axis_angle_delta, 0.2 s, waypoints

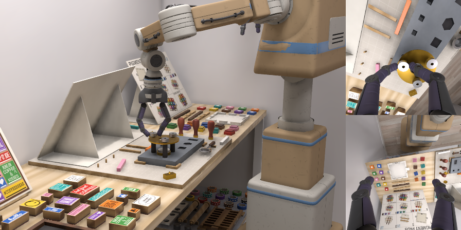R 287 -195 401, 0 0 -100, 0 100 0, 126, tips 0 -74 146, 0 74 147. L 326 427 107, 0 0 -100, -77 -63 0, 22, tips 0 20 146, 0 -19 147. Base. Camera -598 1701 540, 54 -81 -23, -83 -56 1

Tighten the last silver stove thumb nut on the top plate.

right position: 0.0 0.0 0.0; rotation: 0.73 -0.68 0.01 0.1
left position: 0.0 0.0 0.0; rotation: 0.00 0.00 -1.00 0.4; gripper: 0.5; thumb: 0.0 -1.2 -0.5; index: 0.0 1.8 -0.7
base: 0.0 0.0 0.0
